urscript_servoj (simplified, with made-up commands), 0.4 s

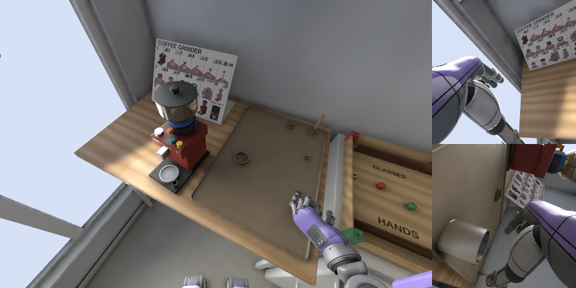R joints -2 75 -69 136 -67 -67 40, 250 -267 98, 74 -52 -42, 57 82 0, 50, tips 15 2 124, 15 91 125, 6 43 74, -10 40 66. L joints 82 102 -49 113 93 -70 14, 352 449 429, 12 0 -99, -99 0 -12, 96, tips 15 12 123, 21 -106 124, 4 -106 125, -13 -107 122. Torso joints 542. Base. Head 1 51. Camera 76 2 580, 63 1 -78, 2 -100 0
right: servoj([-0.0384, 1.3158, -1.2075, 2.3663, -1.1667, -1.1626, 0.6958])
right: rq_move(122)
right: set_thumb([0.015, 0.002, 0.124])
right: set_index([0.015, 0.091, 0.125])
right: set_middle([0.006, 0.043, 0.074])
right: set_ring([-0.010, 0.040, 0.066])
left: servoj([1.4227, 1.7873, -0.8594, 1.9701, 1.6302, -1.2215, 0.2434])
left: rq_move(0)
left: set_thumb([0.015, 0.012, 0.123])
left: set_index([0.021, -0.106, 0.124])
left: set_middle([0.004, -0.106, 0.125])
left: set_ring([-0.013, -0.107, 0.122])
set_torso([0.542])
set_base([0.000, 0.000, 0.0000])
set_head([0.0229, 0.8920])

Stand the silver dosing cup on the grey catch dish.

right: servoj([-0.0470, 1.2530, -1.2147, 2.2629, -1.2117, -1.1397, 0.7393])
right: set_thumb([0.015, 0.003, 0.124])
right: set_middle([0.006, 0.043, 0.075])
